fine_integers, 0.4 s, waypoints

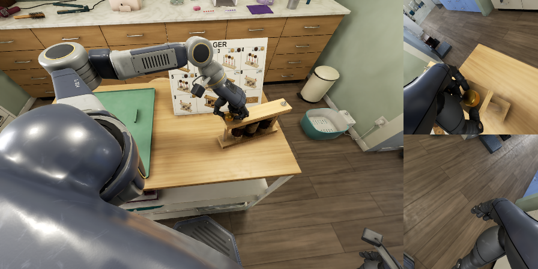R 276 -328 888, -17 12 -98, 80 -56 -21, 96, tips 15 -12 123, 21 106 124, 4 106 125, -13 107 122, -28 104 102. L 446 163 1018, -1 1 -100, -31 95 1, 20, tips 17 -22 106, 17 -72 108, 7 -43 74, -10 -40 66, -21 -40 59. Base. Head 33 56. Camera 92 41 1446, 47 31 -83, 55 -83 0
27611,-32835,88847,-26215,-13566,1433,9600,1494,-1203,12307,2111,10564,12424,396,10633,12533,-1253,10668,12163,-2814,10436,10223,44573,16255,101816,4996,-30967,-163,2021,1700,-2230,10649,1688,-7155,10775,658,-4346,7394,-979,-4002,6596,-2147,-3957,5917,0,0,0,5843,9695

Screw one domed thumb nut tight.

27634,-32859,88847,-26203,-13568,1426,9600,1492,-1200,12307,2112,10562,12425,393,10631,12533,-1256,10666,12164,-2816,10434,10224,44442,16246,101795,14051,-28054,-3,1969,1717,-2237,10655,1659,-7148,10795,660,-4335,7325,-983,-4035,6609,-2081,-3959,5912,10,-3,1,5832,9695
